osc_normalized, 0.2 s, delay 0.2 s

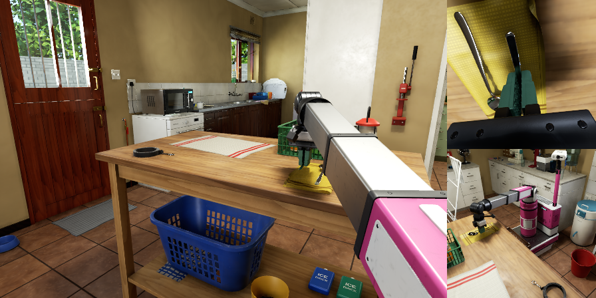R 735 441 944, -1 0 -100, -5 100 0, 6. Camera -114 213 1186, 82 52 -23, 53 -85 -1

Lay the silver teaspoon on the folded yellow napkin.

[0.008, -0.001, -0.028, -0.002, 0.001, -0.005, 0.49]
